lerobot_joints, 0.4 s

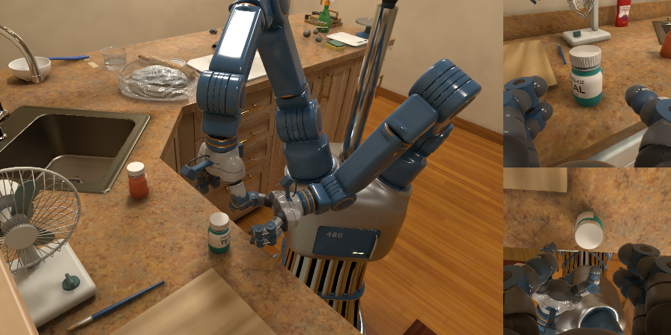R joints 13 2 -2 105 -20 69 126, 370 -357 164, 0 1 -100, -70 -71 0, 56, tips 0 -40 115, 15 38 117, -15 39 118. L joints -37 55 8 126 -20 -61 75, 341 -291 67, 37 -92 -14, -93 -37 0, 73, tips 0 49 116, 15 -47 118, -15 -48 117. Torso joints 130. Camera 921 -297 641, -80 0 -60, -5 100 6
{"right_j1.pos": 13.0, "right_j2.pos": 2.0, "right_j3.pos": -2.4, "right_j4.pos": 104.8, "right_j5.pos": -20.3, "right_j6.pos": 68.9, "right_j7.pos": 125.8, "right_grip.pos": 49, "right_thumb_x.pos": 0.0, "right_thumb_y.pos": -40.2, "right_thumb_z.pos": 115.5, "right_index_x.pos": 15.0, "right_index_y.pos": 38.4, "right_index_z.pos": 117.3, "right_middle_x.pos": -15.3, "right_middle_y.pos": 38.7, "right_middle_z.pos": 117.5, "left_j1.pos": -37.1, "left_j2.pos": 54.8, "left_j3.pos": 8.3, "left_j4.pos": 125.8, "left_j5.pos": -20.4, "left_j6.pos": -61.0, "left_j7.pos": 74.5, "left_grip.pos": 64, "left_thumb_x.pos": 0.0, "left_thumb_y.pos": 48.6, "left_thumb_z.pos": 115.6, "left_index_x.pos": 15.4, "left_index_y.pos": -46.9, "left_index_z.pos": 117.6, "left_middle_x.pos": -15.0, "left_middle_y.pos": -47.9, "left_middle_z.pos": 117.1, "t1.pos": 130.1}

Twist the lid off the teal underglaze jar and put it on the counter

{"right_j1.pos": 13.9, "right_j2.pos": 3.5, "right_j3.pos": -3.3, "right_j4.pos": 107.8, "right_j5.pos": -20.7, "right_j6.pos": 64.2, "right_j7.pos": 125.9, "right_grip.pos": 45, "right_thumb_x.pos": 0.0, "right_thumb_y.pos": -38.6, "right_thumb_z.pos": 115.5, "right_index_x.pos": 15.0, "right_index_y.pos": 37.1, "right_index_z.pos": 117.3, "right_middle_x.pos": -15.3, "right_middle_y.pos": 37.1, "right_middle_z.pos": 117.5, "left_j1.pos": -38.0, "left_j2.pos": 58.8, "left_j3.pos": 8.8, "left_j4.pos": 119.9, "left_j5.pos": -19.8, "left_j6.pos": -59.0, "left_j7.pos": 74.5, "left_grip.pos": 57, "left_thumb_x.pos": 0.0, "left_thumb_y.pos": 45.8, "left_thumb_z.pos": 115.6, "left_index_x.pos": 15.4, "left_index_y.pos": -44.6, "left_index_z.pos": 117.6, "left_middle_x.pos": -15.0, "left_middle_y.pos": -44.6, "left_middle_z.pos": 117.1, "t1.pos": 130.1}
